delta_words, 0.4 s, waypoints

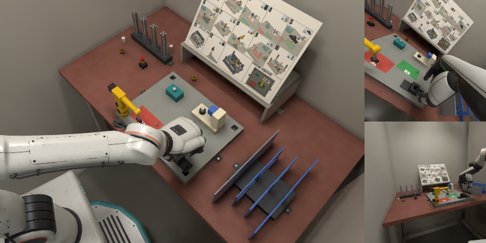R -8 841 424, 2 100 2, 69 -3 72, 28, tips 21 32 177, 21 101 178, 9 61 105, -14 57 94, -31 55 84. Base. Camera 956, 0 85 53, 100 0 0

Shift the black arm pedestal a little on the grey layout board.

R left 5 down 60 away 8 tipnear 1 cw 1 close 1t500500500i500499500m500500500r500500500l500501500 B501501500
